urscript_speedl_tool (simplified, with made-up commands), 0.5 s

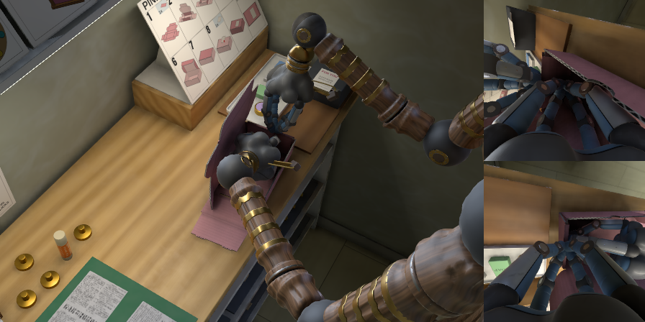R 133 1099 1048, -19 97 -18, -89 -25 -37, 0, tips 0 -8 179, 9 1 178, 2 11 181, -8 3 180. L 107 1153 1017, 31 56 77, 63 49 -61, 0, tips 0 8 179, 10 0 180, -1 -8 180, -11 1 180. Base. Camera 1983, 3 77 64, 100 -4 0

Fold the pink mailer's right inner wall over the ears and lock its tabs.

right: speedl(in_tool([0.002, -0.001, 0.014, 0.11, -0.11, 0.00]), a=5)
right: rq_move(255)
right: set_thumb([0.000, 0.000, 0.000])
right: set_index([0.000, 0.000, 0.000])
right: set_middle([0.000, 0.000, 0.000])
right: set_ring([0.000, 0.000, 0.000])
left: speedl(in_tool([0.000, -0.001, 0.001, 0.00, 0.00, 0.00]), a=5)
left: rq_move(255)
left: set_thumb([0.000, 0.000, 0.000])
left: set_index([0.000, 0.000, 0.000])
left: set_middle([0.000, 0.000, 0.000])
left: set_ring([0.000, 0.000, 0.000])
set_base([0.000, 0.000, 0.000])
